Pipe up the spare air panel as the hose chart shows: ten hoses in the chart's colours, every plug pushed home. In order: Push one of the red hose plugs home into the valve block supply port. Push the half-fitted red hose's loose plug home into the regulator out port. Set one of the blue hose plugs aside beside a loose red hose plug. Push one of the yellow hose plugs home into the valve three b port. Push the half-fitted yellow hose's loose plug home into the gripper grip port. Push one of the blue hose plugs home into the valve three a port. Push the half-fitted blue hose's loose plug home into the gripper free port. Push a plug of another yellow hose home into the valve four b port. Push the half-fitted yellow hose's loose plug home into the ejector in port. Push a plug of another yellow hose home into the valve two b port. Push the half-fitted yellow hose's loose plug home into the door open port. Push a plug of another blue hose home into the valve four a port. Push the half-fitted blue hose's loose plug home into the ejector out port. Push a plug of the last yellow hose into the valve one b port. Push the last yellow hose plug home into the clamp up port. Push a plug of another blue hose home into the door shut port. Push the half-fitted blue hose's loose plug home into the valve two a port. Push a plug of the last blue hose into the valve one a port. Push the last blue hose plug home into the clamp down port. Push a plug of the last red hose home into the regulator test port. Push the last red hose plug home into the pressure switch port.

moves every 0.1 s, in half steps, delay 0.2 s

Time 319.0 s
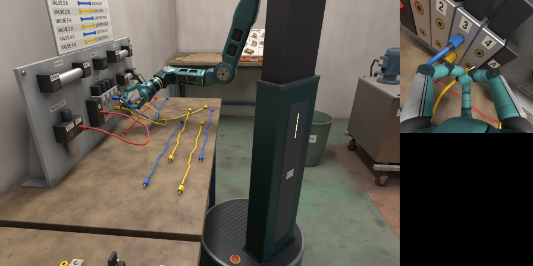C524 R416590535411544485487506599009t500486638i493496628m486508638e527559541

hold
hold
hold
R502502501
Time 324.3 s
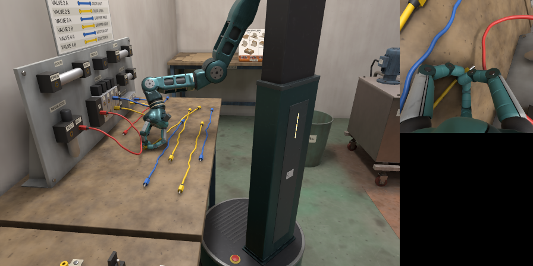C524 R447616481465574442407466513009t500487639i493496628m486508639e514554528

Rt500502496i512507507m505497494
R500502500500500500500t500493497i522512508m497502497
Rt500489498i525514508m493504497
Rt500489499i525515507m492504498
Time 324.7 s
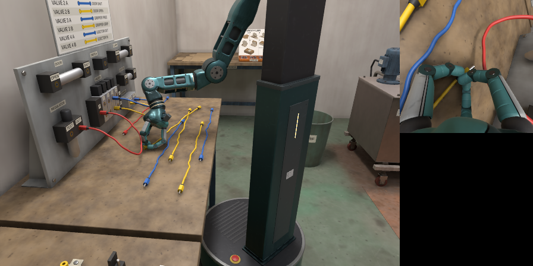C524 R447616481465574443407466513008t500486639i494496628m486508639e514554528

Rt500494499i519511503m494503500
Ri514508502
Ri509505501m498501501
R500500500i504502500
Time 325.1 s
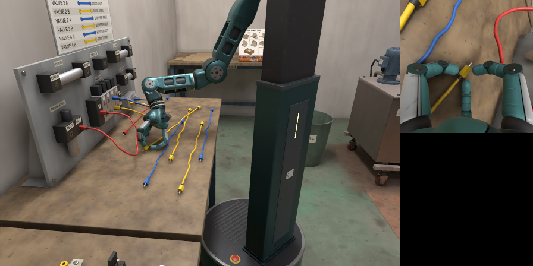C524 R447616481465574443407466513032t500475637i521512636m480512636e514554528

Rt500502501i505503500
Rt500505499i496498498m504497498
Rt500508497i490494496m509495495
Rt500508496i487492495m511494494
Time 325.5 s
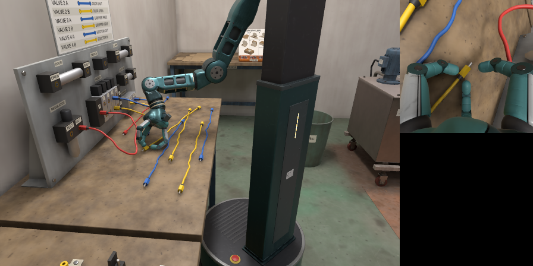C524 R447616481465574443407466513039t500476636i529517637m478513636e514554528

hold
Rt500493503i500500503m494504504
Rt500491505i503502505m491505506
Rt500491504i504502505m491505505
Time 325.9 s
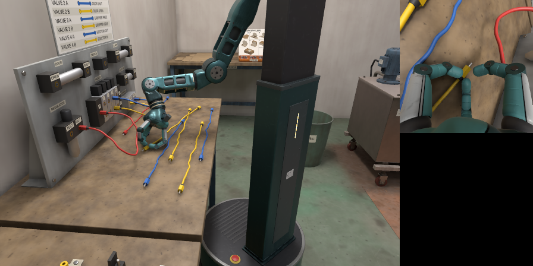C524 R447616481465574443407466513019t500484633i518511632m487508632e514554528

Rt500497501i503502503m496502502
hold
hold
hold
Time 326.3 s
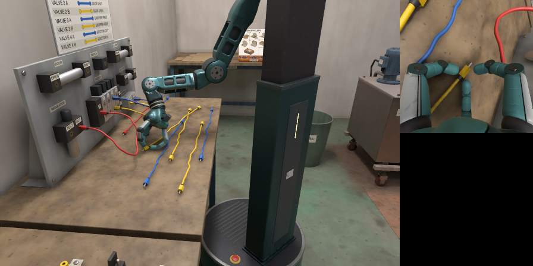C524 R447616481465574443407466513033t500476636i522513638m479512637e514554528

R500498500501496498500i501500500
R500496500501490498500i500500499
R498500499500488500500m500500499
R500506500501490498500i500500499
R502508501501494498500
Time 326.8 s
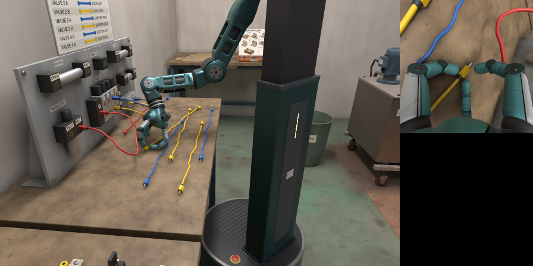C524 R447615481468575442406467509033t500475636i522513638m479512637e513554528

R500510500i500500499
Rm500500501
hold
Rt500500501
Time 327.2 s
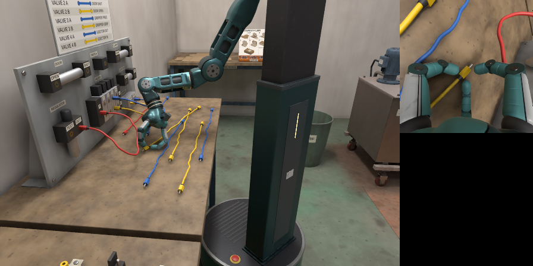C524 R447616481471575440406467504032t500476636i521512637m479512636e510552528

hold
R502510501
R501510503m500500501
R500510504
R500510504500500500500
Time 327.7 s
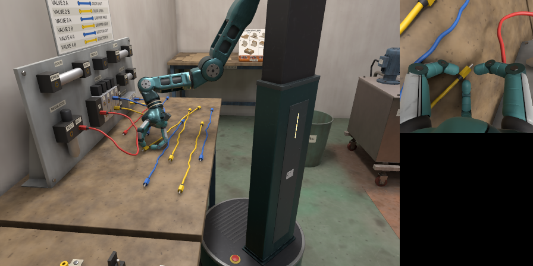C524 R447616481471575441406467504032t500476636i521512636m479512636e510552527

hold
Ri500500501
Rm499501501
Rt500499501
hold
Ri497498501
hold
Ri497498501
Ri497498501
Ri497498501
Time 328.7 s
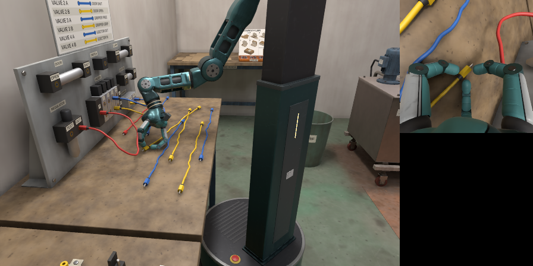C524 R447616481471575441406467504030t500476637i519511638m480512637e510552528

Ri497498501
hold
hold
hold
